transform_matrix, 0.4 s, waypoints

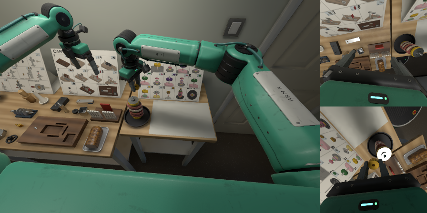R 560 163 221, 0 0 -100, -90 43 0, 31. L 600 403 282, 0 0 -100, -33 -94 0, 110. Base. Head 5 52. Camera 132 9 622, 62 5 -79, 8 -100 0
right matrix: -0.429 -0.903 0.004 0.560 -0.903 0.429 0.000 0.163 -0.002 -0.004 -1.000 0.221; gripper: 0.031
left matrix: 0.944 -0.331 -0.005 0.600 -0.331 -0.944 -0.001 0.403 -0.004 0.002 -1.000 0.282; gripper: 0.110
base: 0.000 0.000 0.000
head: 0.079 0.901

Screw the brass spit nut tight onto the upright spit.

right matrix: -0.431 -0.902 0.003 0.531 -0.902 0.431 -0.001 0.175 -0.001 -0.003 -1.000 0.217; gripper: 0.025
left matrix: 0.943 -0.331 -0.005 0.600 -0.331 -0.943 -0.001 0.403 -0.004 0.002 -1.000 0.282
